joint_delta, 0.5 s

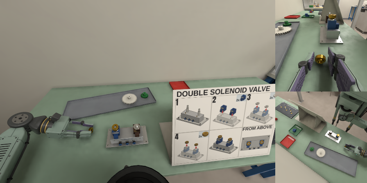R joints -112 79 86 97 31 101 88, 487 243 27, 10 -93 -36, -99 -11 0, 34. Torso joints 555. Base. Camera 241 1 474, 77 1 -64, 1 -100 0

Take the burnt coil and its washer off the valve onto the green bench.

R501502497496498503499511 B500500500
